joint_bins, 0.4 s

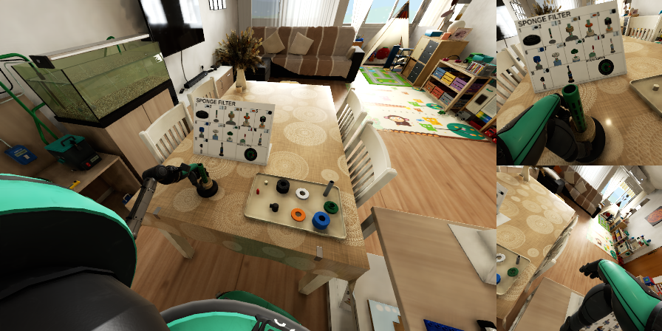R joints 8 111 18 112 101 -69 29, 444 -352 476, 0 0 -100, 100 0 0, 96, tips 15 -12 123, 21 106 124, 4 106 125, -13 107 122, -28 104 102. L joints -6 20 26 97 49 -59 -2, 449 399 53, 17 -42 -89, -95 -30 -4, 33, tips 14 -14 124, 15 -79 125, 6 -45 63, -10 -43 56, -22 -42 51. Torso joints 315. Base. Head 23 42. Camera 102 33 613, 64 29 -71, 39 -92 -2

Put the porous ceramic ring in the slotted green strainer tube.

128 128 128 128 128 128 128 255 128 128 128 128 128 128 128 128 128 128 128 128 128 128 128 128 128 128 129 128 127 128 100 128 134 128 128 122 128 128 128 128 128 128 128 128 128 128 128 128 128 128 128 128
